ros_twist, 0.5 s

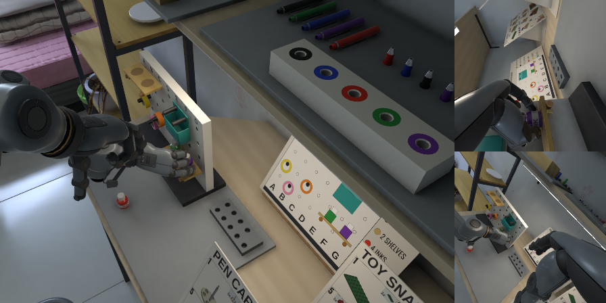R 491 -261 434, 0 0 -100, 87 50 0, 96, tips 17 -13 122, 29 105 124, 6 107 125, -13 40 67. L 691 -39 127, 81 26 -52, -43 87 -23, 14, tips 16 -26 124, 25 -67 125, 6 -45 64, -14 -42 57. Camera 476 -727 921, 30 62 -73, 90 -44 0

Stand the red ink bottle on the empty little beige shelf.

right_twist: {linear: {x: 0.000, y: 0.000, z: 0.000}, angular: {x: 0.00, y: 0.00, z: 0.00}}
right_gripper: {position: 0.096}
right_thumb: {thumb_x: 0.000, thumb_y: 0.000, thumb_z: 0.000}
right_index: {index_x: 0.000, index_y: 0.000, index_z: 0.000}
right_middle: {middle_x: 0.000, middle_y: 0.000, middle_z: 0.000}
right_ring: {ring_x: 0.000, ring_y: 0.000, ring_z: 0.000}
left_twist: {linear: {x: 0.000, y: 0.000, z: 0.000}, angular: {x: 0.00, y: 0.00, z: 0.00}}
left_gripper: {position: 0.029}
left_thumb: {thumb_x: 0.001, thumb_y: 0.021, thumb_z: 0.000}
left_index: {index_x: 0.003, index_y: -0.020, index_z: 0.001}
left_middle: {middle_x: 0.000, middle_y: -0.001, middle_z: 0.011}
left_ring: {ring_x: 0.000, ring_y: 0.002, ring_z: 0.010}
